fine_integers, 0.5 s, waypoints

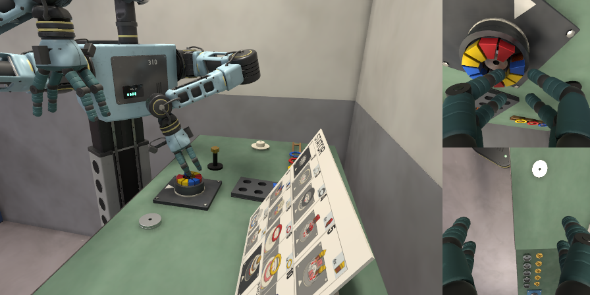R 341 -305 320, 0 0 -100, 88 47 0, 112, tips 19 -66 131, 19 66 131, -19 66 131, -19 -66 131. L 310 31 77, 21 35 -91, -85 52 0, 27, tips 19 22 131, 19 -22 131, -19 -21 131, -19 21 131. Base. Camera 948 -501 451, -65 68 -35, 72 69 0
34130,-30476,32048,16167,26935,6,11170,1858,-6589,13114,1857,6577,13118,-1857,6579,13117,-1857,-6577,13119,30954,3146,7711,-13520,24080,2845,2705,1898,2168,13116,1857,-2156,13109,-1857,-2069,13099,-1857,2067,13092,0,0,0

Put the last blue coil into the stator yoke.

34140,-30440,32057,16166,26932,-4,11170,1858,-6583,13116,1857,6567,13123,-1857,6567,13122,-1857,-6567,13123,47862,12307,9832,-8404,26034,1747,2836,1898,2228,13169,1857,-2253,13115,-1857,-2186,13140,-1857,2139,13118,8,-4,-4
